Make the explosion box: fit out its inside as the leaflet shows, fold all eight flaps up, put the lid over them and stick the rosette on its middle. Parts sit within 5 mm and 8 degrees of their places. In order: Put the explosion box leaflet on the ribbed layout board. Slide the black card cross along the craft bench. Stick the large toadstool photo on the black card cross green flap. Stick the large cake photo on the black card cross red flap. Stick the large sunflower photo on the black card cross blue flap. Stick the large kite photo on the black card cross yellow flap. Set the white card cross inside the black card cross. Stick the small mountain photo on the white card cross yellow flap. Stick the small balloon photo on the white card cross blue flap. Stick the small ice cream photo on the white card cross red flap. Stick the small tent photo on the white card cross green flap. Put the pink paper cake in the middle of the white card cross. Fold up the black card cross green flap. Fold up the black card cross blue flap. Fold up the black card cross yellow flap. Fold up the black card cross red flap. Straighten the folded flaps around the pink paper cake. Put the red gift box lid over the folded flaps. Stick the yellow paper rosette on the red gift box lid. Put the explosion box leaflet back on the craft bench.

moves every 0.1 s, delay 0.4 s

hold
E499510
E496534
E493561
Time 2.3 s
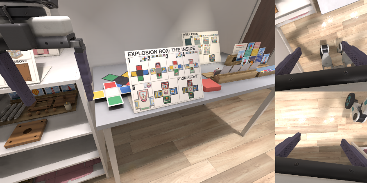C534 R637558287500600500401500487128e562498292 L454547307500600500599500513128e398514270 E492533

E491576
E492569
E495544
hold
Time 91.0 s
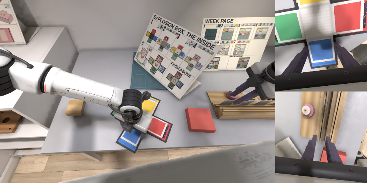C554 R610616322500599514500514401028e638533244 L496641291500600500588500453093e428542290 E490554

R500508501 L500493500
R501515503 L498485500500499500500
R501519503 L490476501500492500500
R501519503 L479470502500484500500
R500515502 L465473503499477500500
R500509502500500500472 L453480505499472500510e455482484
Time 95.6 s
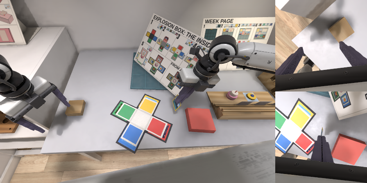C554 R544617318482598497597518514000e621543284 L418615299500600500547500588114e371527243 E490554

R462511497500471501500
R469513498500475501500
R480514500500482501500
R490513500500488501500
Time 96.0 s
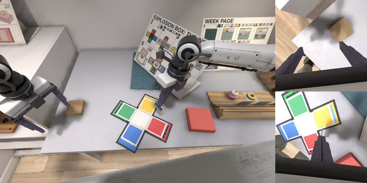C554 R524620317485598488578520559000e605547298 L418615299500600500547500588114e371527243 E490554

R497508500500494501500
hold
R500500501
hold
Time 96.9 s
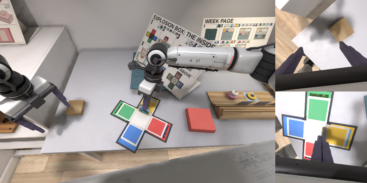C554 R510628316490598481546521586000e588552306 L418615299500600500547500588114e371527243 E490554

R508506515
R509507516
R508507513
R505507509
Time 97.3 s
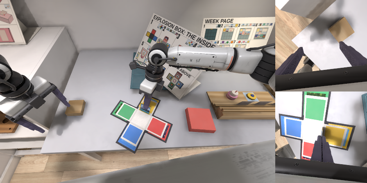C554 R511629318491598481546521587000e588552306 L418615299500600500547500588114e371527243 E490554

R503507507501500500500
R502507505
R502504503
hold
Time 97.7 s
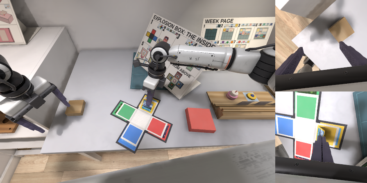C554 R515632325491598481545521587000e588553306 L418615299500600500547500588114e371527243 E490554

hold
hold
R499501501
R499502502
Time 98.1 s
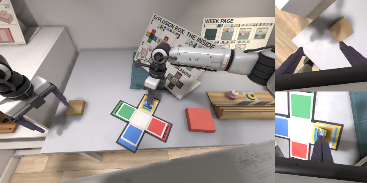C554 R516634327491598482545520587000e588554305 L418615299500600500547500588114e371527243 E490554

R500505502
R501508502
R501509502
R501509502
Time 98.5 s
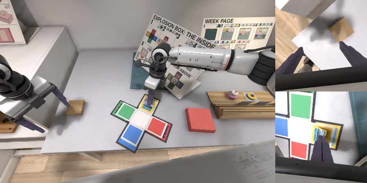C554 R516634327491598482545520587000e588554305 L418615299500600500547500588114e371527243 E490554

R500508501
R500507500
hold
hold
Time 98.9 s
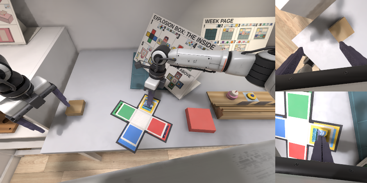C554 R516637328491598482545520587000e587555305 L418615299500600500547500588114e371527243 E490554

R500500500
R500498500
R500497501
R499498502501500500514
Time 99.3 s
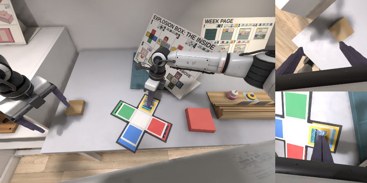C554 R516639329491598482545520587000e587556305 L418615299500600500547500588114e371527244 E490554

R499502502503500499506
R500505500506500497500
R500505499510500494500
R500505499513500492500
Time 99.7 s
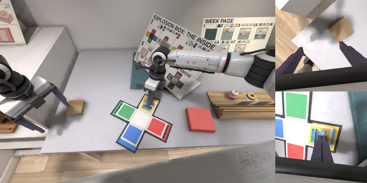C554 R516638329491598482545520587000e587556305 L418615299500600500547500588114e371527243 E490554

R501505500515500492500e494494504
R501506500514500493518
R502506502508500496500 L500500501
R503506504
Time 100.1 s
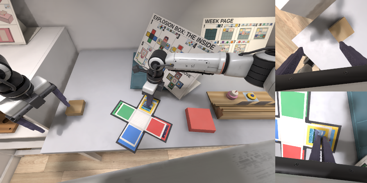C554 R516640329497600494546507588005e586555306 L418615299500600500547500588114e371527244 E490554

R504506506
R503503505
R503502504
hold
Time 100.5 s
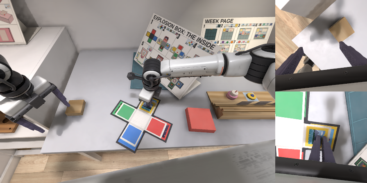C554 R516640329505599510546489588009e584553307 L418615299500600500547500588114e371527244 E490554

hold
hold
R502496501
R505488501501500499504
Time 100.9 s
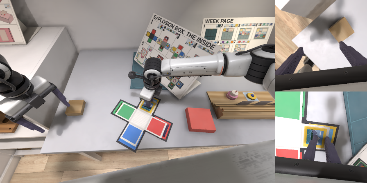C554 R517640331504600509546490588024e584553307 L418615299500600500547500588114e371527244 E490554

R517477499501498499500
R532472496500496500500
R546474495500494500500
R554479495500493500500
R558482494500492499500
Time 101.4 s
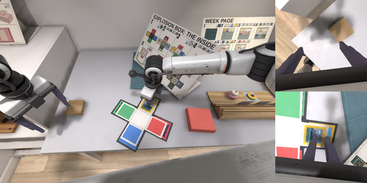C554 R519637331505599510546489588023e585552307 L418615299500600500547500588114e371527243 E490554

R560483494500493499500
R560486495500493499500
R559488496500493499500
R560488495500493499500
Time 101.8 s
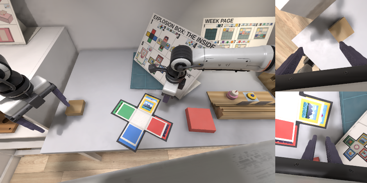C554 R539626329504599511537488592028e604544299 L418615299500600500547500588114e371527243 E490554

R560489494500493500500
R562491495500493500500
R563492496500493499500
R563492496500492499500
